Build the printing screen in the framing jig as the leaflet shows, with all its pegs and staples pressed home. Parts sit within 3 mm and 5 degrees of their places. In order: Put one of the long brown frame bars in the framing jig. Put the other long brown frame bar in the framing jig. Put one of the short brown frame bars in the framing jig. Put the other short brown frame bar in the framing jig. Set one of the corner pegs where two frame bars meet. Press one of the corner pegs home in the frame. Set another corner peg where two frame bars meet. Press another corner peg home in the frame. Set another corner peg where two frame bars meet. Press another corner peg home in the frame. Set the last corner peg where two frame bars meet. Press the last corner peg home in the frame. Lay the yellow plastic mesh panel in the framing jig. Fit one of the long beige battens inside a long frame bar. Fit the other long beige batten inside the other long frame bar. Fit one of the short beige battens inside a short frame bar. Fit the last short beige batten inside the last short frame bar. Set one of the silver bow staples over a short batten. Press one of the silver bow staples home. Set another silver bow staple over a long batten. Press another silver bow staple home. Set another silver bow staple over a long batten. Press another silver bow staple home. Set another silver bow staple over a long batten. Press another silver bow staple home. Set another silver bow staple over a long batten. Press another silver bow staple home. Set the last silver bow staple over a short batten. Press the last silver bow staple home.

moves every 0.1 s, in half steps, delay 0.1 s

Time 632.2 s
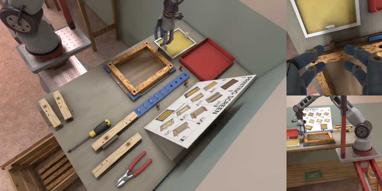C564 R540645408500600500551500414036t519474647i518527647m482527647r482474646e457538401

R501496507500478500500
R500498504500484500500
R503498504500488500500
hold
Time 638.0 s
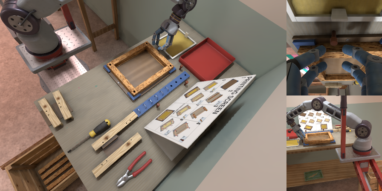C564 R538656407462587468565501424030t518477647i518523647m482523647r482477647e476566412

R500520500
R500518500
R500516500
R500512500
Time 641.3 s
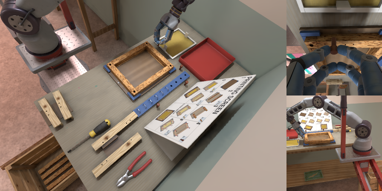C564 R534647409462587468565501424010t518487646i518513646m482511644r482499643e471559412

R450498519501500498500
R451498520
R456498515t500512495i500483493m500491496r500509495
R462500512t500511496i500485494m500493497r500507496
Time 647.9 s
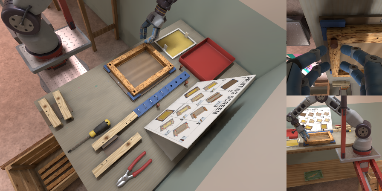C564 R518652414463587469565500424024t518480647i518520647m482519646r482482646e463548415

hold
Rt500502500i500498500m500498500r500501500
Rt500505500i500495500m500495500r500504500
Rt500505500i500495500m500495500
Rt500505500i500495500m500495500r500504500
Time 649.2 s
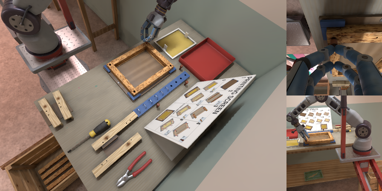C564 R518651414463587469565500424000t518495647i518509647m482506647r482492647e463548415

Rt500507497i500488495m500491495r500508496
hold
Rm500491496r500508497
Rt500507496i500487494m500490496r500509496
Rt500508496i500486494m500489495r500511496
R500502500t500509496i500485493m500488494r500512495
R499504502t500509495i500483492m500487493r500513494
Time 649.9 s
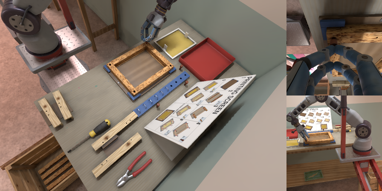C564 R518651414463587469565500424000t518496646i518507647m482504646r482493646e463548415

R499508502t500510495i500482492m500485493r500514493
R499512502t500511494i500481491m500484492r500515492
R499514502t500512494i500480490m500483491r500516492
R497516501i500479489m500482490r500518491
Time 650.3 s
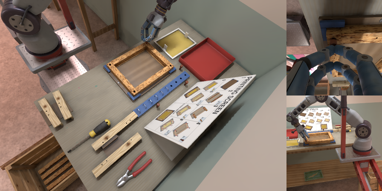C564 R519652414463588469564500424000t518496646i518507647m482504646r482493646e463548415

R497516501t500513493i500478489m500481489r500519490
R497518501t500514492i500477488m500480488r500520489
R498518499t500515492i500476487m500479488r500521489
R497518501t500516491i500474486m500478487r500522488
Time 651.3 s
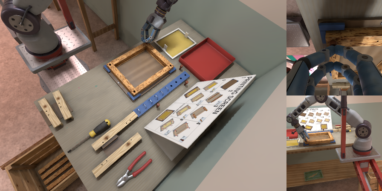C564 R519654414464588469564499424000t518497645i518506646m482503646r482494645e464549415

Rt501521487i500467479m500470480
Rt501522487i500466479m500469479r500530480
R495522502t501522486i500465477m500468478r500531479
R495524502t501523486i500464477r500532479
R495526502t501524485i500463475m500467476r500533477
R495528502m500466475r500534476
Rt501525484i500461474m500465474r500535476
Rt501526483i500461472m500464473r500536474
R495528502i500460471m500463471r500537473
Rt501527482i500459470m500462471r500537472
R495526502
R495512502t501517489i500470481m500473481r500527482
R493494501t501497498i500494496m500498496r500504496
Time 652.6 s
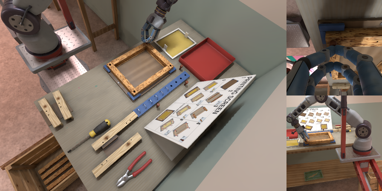C564 R519654414464588469564499423000t518497645i518506646m482503645r482494645e464549415

R496470498500496504500t501483501i500513500m500516501r500486501
R505450494501490503500t500483502i500516501m500518502r500484502
R519460485499478502500m500515502
R529484479500468500500
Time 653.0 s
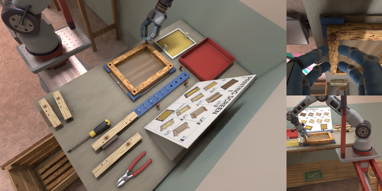C564 R520646413465588466570500429023t518480647i518519646m482519647r482480646e461546415

R534500477500462500500r500498500
R535502473498462499500
R536504474498462499500
R536504474498462499500
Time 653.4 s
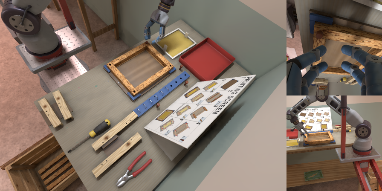C564 R528647407476588458587500450027t518478647i518521646m482522647r482478646e462547415

R536504474500460500500
R534502475500460500500
R533502476498462499500
R532502478498462499500
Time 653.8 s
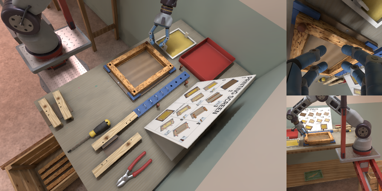C564 R535647402488587453597500477027t518478647i518522646m482522647r482478646e462546414

R533502476500462500500
R534500475501462498500
R535502473499462497500
R533502472499462497500
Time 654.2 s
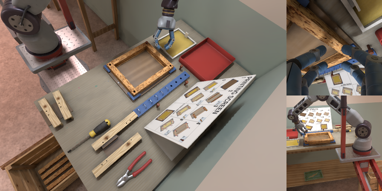C564 R543648397502587451600500504027t518478647i518522646m482522647r482478646e462545411

R534504475500462500500
R534502475500462500500
R535504473500462500500
R535502473501462498500
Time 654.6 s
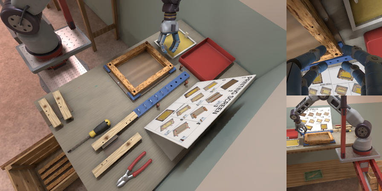C564 R550648391515587454595500532027t518478647i518522646m482522647r482478646e461544408

R535504476498462499500
R535502476498462499500
R534504477500462500500
R534502475501462498500
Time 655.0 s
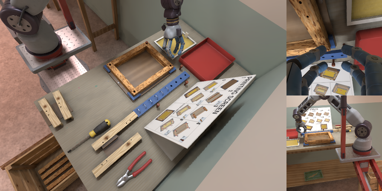C564 R558649386528587459582500557027t518478647i518522646m482522647r482478646e462544404

R535502473501462498500
R534500470500462500500
R533502472498462499500
R532502474499464497500
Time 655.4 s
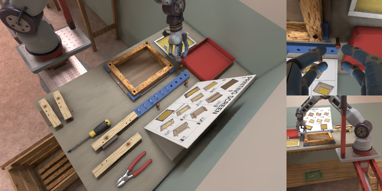C564 R566649381538587468564500577027t518478647i518522646m482522647r482478646e462544398

R531506476501468498500
R529512479500474500500
R525520486500482500500
R520526492
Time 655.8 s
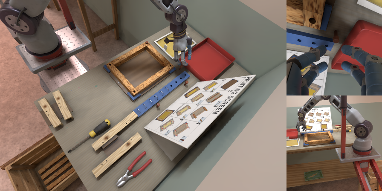C564 R572652377544587476548500588027t518478647i518522646m482522647r482478646e465547393

R515526497
R509518500500498500500
R504510500
hold
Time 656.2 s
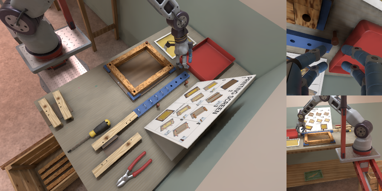C564 R574656376544587477546500589027t518478647i518522646m482522647r482478646e467550393

hold
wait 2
R502506501
R504512502
R504516502
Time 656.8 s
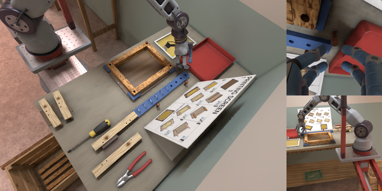C564 R575657377544587477546500589027t518478647i518522646m482522647r482478646e468551393

R500514500
R498516499
R499516497
R501514498
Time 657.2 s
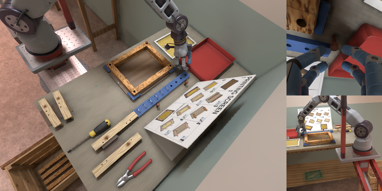C564 R575660376544587477546500589027t518478647i518522646m482522647r482478646e469553393

R502508501
R502504501
hold
hold
R501502503t500505499i500497500m500497500r500503500
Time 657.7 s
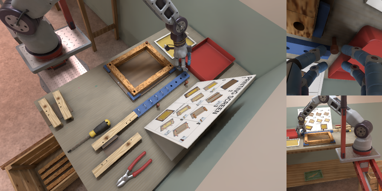C564 R575661376544587477546500589027t518478647i518521646m482522647r482478646e469553393

Rt500506499i500495500m500495500r500505500
Rt500506500
Rt500504500i500496500m500495500r500505500
Rt500504500i500495500m500495500r500505500
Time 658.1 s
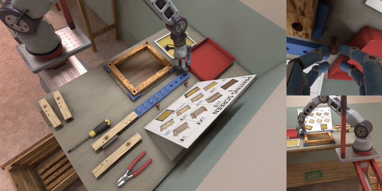C564 R575662377544587477546500589015t518485647i518516646m482517647r482483646e470553393

Rt500505500m500495500r500505500
Rt501500500i500501500m500495500r500505500
Rt500499500m500495500r500505500
Ri500500499m500495500r500505500
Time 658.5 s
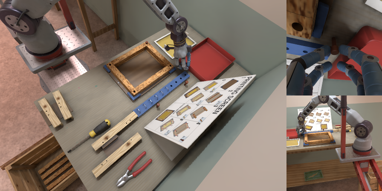C564 R575662377544587477546500589015t519486647i518516647m482511647r482489647e469553393

Rm500495500r500505500
Rm500495500r500505500
Rt500505499i500494499m500495498r500505498
Rt500514494i500482493m500483491r500517491
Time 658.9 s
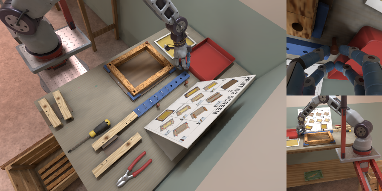C564 R575662377544587477546500589013t518486647i518516646m482507647r482493647e470553393

Rt500523489i500470485m500471482r500528482
Rt500526485i500464478m500466476r500534476
Ri500464478
Rt500525486i500463478
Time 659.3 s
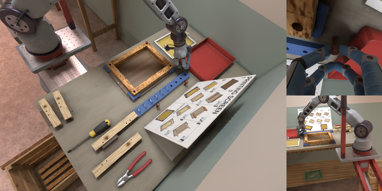C564 R575662377544587477546500589009t518489646i518514646m482505645r482495645e470553393

hold
hold
R500484500
R498466499
R498450499
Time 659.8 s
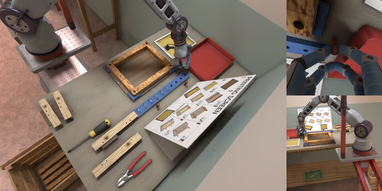C564 R575658377544587477547500589009t518489646i518514646m482505645r482495645e468552393

R498448499500502500500
R489452499500504500500
R477462497500508500500
R463478494500512500500
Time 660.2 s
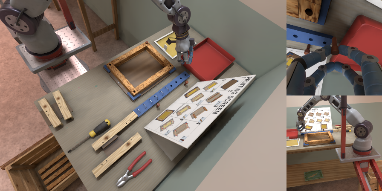C564 R572648376544587476549500587009t518489646i518514646m482505645r482495645e464546393

R452492493500516500500
R448498491500518500500
R450500492500518500500
R456502493500516500500
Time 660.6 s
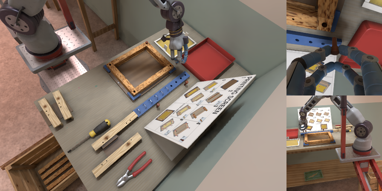C564 R562647374541586471559499581009t518489646i518514646m482505645r482495645e458540394

R466506496500512500500
R479510498500508500500
R491512500
R498508499
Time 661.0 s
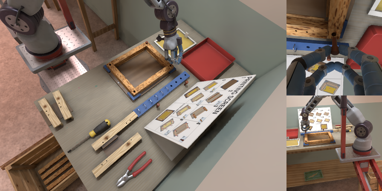C564 R557649374539586468564499577009t518489646i518514646m482505645r482495645e457538394

hold
hold
hold
R500504500501500498500
R499508502
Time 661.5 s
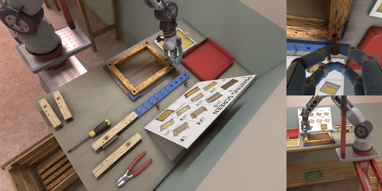C564 R557650374540586468564499577009t518489646i518514646m482505645r482495645e457538394

R497508501501500498500
R497508501501500498500
R500508500
R500510500
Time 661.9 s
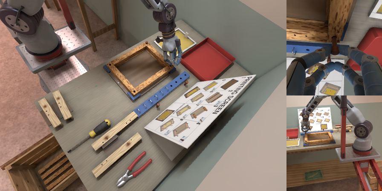C564 R557652374540586469564497577009t518489646i518514646m482505645r482495645e457539394

R500508500t500524487i500463477
R500508500
R500508500
R501508498
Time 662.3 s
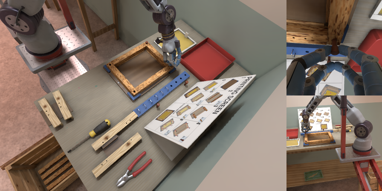C564 R557653374540586469564497577009t518489646i518514646m482505645r482495645e458539394

R501506498
R502506501
hold
hold
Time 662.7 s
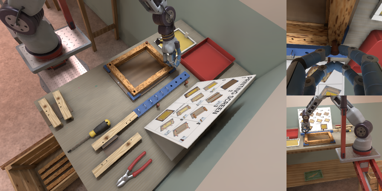C564 R557654374540586469564497577009t518489646i518514646m482505645r482495645e459540394

hold
R500508500
R500510500
R500512500
hold
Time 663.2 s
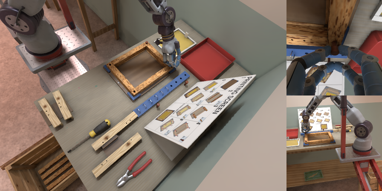C564 R557655374540586469564497577009t518489646i518514646m482505645r482495645e459540394

R502510501
R502510501
R502510501
R500510500
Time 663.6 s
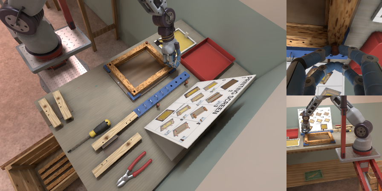C564 R557656374541586469564497577009t518489646i518514646m482505645r482495645e460541394

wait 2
R500504500t501518491i500471484m500474484r500526484
R500502500t500506497i500489496m500490495r500510495
R500500500t500499500i500500501m500500501r500500501
Ri500501500m500501500r500499500
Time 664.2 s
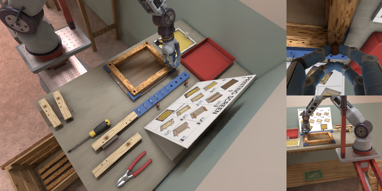C564 R557656374540586469564497577011t518487646i518515646m482506646r482494646e459541394

R500496500
R501492498t500500499i500500499m500500499r500500499
R501484498t500498499i500502499m500502499r500498499
R501480498t500493500i500507500m500508500r500492500
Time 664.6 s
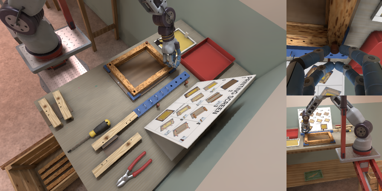C564 R557654374540586469564498577015t518486646i518517646m482508646r482492646e459540394

R500480500t500493500i500508500m500512500r500489500
R498486499t500496501i500505501m500510501r500490501
R497492501i500501501
Ri500498501
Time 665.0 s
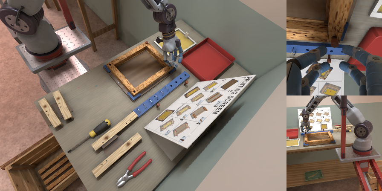C564 R557651374541586469564497577028t518480646i518523647m482519646r482482646e457538394

Ri500497500
Rm500501500r500499500
Rt500502500i500497500m500498500r500501500
Rt500505500i500495500m500495500r500505500
Ri500494500
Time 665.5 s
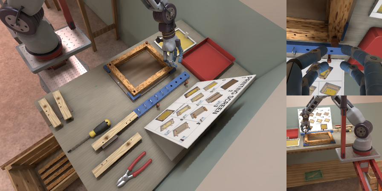C564 R557651374541586469564497577021t518482647i518519647m482517647r482482647e457538394

Rt500505500i500494500m500495500r500505500
Rt501505500i500494500m500495500r500505500
Rt501505500i500494500m500495500r500505500
Rt500505500i500494500m500495500r500505500
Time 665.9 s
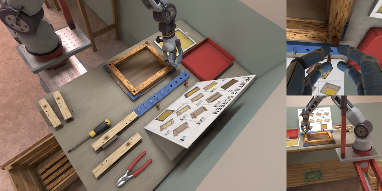C564 R557651374540586469564497577007t519489647i518512647m482511647r482488647e457538394

Rt500505500i500494500m500495500r500505500
Rt500505500i500494500m500495500r500505500
Rt500503500i500497499m500498500r500503500
Rt500509496i500485493m500487494r500513494
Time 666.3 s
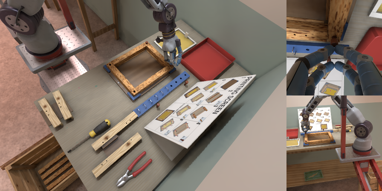C564 R557651374541586469564497577000t519494647i518508648m482507647r482493647e457538394

Rt500520488i500468480m500471482r500529482
Rt500530479i500457466m500458467r500541467
Rt500531477i500455462m500457464r500543464
hold
Rt500530478
R502504501
R503508504
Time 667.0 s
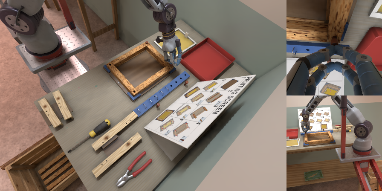C564 R557651374541586469564497577000t519497645i518505646m482504645r482495645e457539394

R503510504
R501514503
R500516500
R500520500
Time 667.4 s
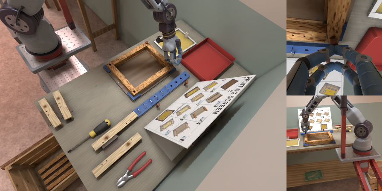C564 R557651374541586469564497577000t519497645i518505646m482504645r482495645e458539394

R498522499
R498524499
R500522500
R500522500
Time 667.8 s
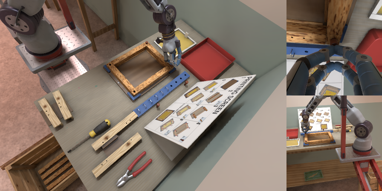C564 R557653374541586469564497577000t518497645i518505646m482504645r482495645e458540394

R500522500
R500522500
R500526500
R500530500i500456464
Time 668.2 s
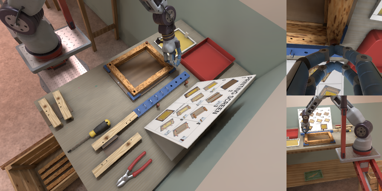C564 R557654374541586469564497577000t518496645i518505645m482504645r482495645e459540394

hold
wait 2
R500514500t500527482i500460470m500462470r500538470
R500498500t500510493i500480487m500481487r500519487
R503480495t500490500i500507499m500507499r500493499
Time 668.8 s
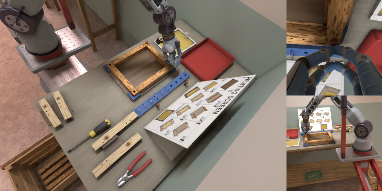C564 R557654374540586469564497577000t518496645i518505646m482504645r482495645e459540394

R508466489498502499500t500483502i500517501m500517501r500483501
R518474474500506500500i500517502
R530494464500510500500
R533506459499510502500t500497500
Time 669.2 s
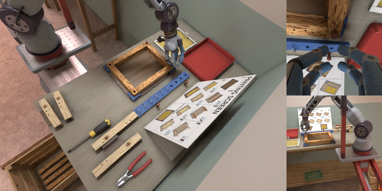C564 R560649370539586468566498575023t518480647i518519646m482519646r482481646e459541393

R534506461499510502500
R533506459499510502500
R536506458500510500500
R534506457500510500500
